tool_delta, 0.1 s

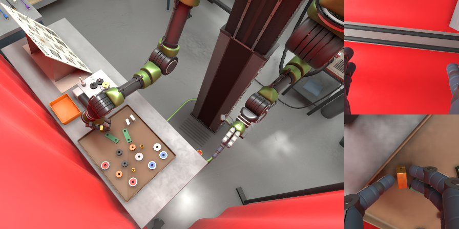R -273 970 384, 7 100 1, 100 -7 3, 21, tips 0 -19 145, 12 19 146, -12 20 147. L 240 786 234, -66 -7 -75, -5 100 -5, 126, tips 0 75 145, 12 -74 147, -12 -74 147. Base. Camera 1857, 6 90 43, 100 -7 0

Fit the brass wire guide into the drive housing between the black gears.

R500500502500500500502t500498501i500501501m500499500 L500500500500500500500i500500500m500500500
